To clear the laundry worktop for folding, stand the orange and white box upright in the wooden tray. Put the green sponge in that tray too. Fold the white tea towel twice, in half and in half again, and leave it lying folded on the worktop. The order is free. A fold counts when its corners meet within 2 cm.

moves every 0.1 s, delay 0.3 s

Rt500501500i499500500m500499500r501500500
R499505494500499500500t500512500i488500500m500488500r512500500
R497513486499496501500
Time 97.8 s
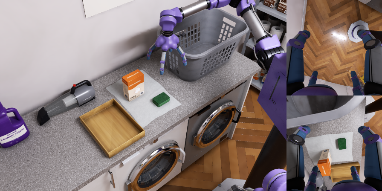C545 R529751570500600500470500405195t500390679i609500679m500609679r391500679 L594751339500600500477500597196t500610679i610500679m500390679r390500679

R495522476499494502500t500510499i489500499m500489499r511500499
R493528469498493503500t500506499i490500499m500490499r510500499
R492534467498492503500t500505500i489500500m500489500r511500500
R491538469498493504500t500506500i488500500m500488500r512500500
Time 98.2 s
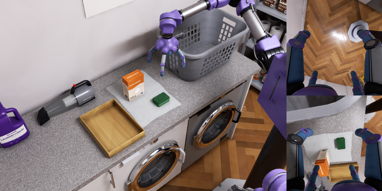C545 R528755566499600499474499404177t500402679i598500679m500598679r402500679 L594751339500600500477500597196t500610679i610500679m500390679r390500679

R491542474498495503500t500507500i487500500m500487500r513500500
R491545480498497503500t500508500i495500500m500495500r505500500
R492546486t500508500i495500500m500495500r505500500
R494546491500499503500t500509500
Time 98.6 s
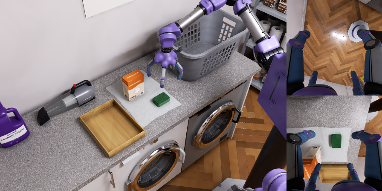C545 R525770553496600497484497401156t500409679i584500679m500584679r416500679 L594751339500600500477500597196t500610679i610500679m500390679r390500679

R496539494t500501500i493500500m500493500r507500500
R498529496t500512500i475500498m500475498r525500498
R498517499t500501500i496500500m500496500r504500500
R499507500t500502500i507500500m500507500r493500500
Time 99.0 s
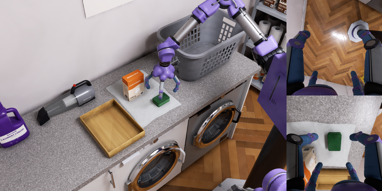C545 R522789548493600497486496401139t500420679i578500679m500578679r422500679 L594751339500600500477500597196t500610679i610500679m500390679r390500679

hold
hold
R500502500
R501511501501500499500
